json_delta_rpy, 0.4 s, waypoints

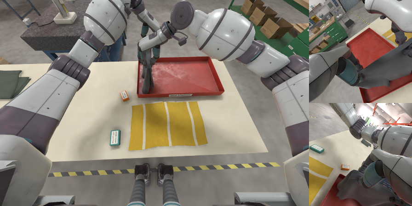R 621 40 240, -1 14 -99, -2 99 14, 3, tips 22 40 153, 29 63 155, 11 63 156. L 799 30 232, -1 15 -99, -2 99 15, 2, tips 23 -39 154, 30 -61 154, 9 -62 155. Base. Head 0 62. Camera 177 1 631, 47 0 -88, 0 -100 0

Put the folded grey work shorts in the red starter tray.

{"right": {"position": {"x": 5.1, "y": -139.5, "z": -80.8}, "rotation": {"roll": 14.7, "pitch": 0.2, "yaw": 1.4}, "grip": 0.00, "thumb": {"thumb_x": 4.5, "thumb_y": 40.7, "thumb_z": -17.4}, "index": {"index_x": -1.2, "index_y": -25.8, "index_z": -13.1}, "middle": {"middle_x": -3.9, "middle_y": -15.3, "middle_z": -8.0}}, "left": {"position": {"x": 6.5, "y": -140.4, "z": -84.5}, "rotation": {"roll": 14.7, "pitch": -0.4, "yaw": 1.1}, "grip": 0.00, "thumb": {"thumb_x": 3.4, "thumb_y": -40.7, "thumb_z": -16.9}, "index": {"index_x": -2.1, "index_y": 25.7, "index_z": -12.7}, "middle": {"middle_x": -1.8, "middle_y": 13.0, "middle_z": -7.5}}, "base": {"forward": 0.0, "left": -0.1, "turn_left": 0.0}, "head": {"pan": -0.1, "tilt": -0.1}}
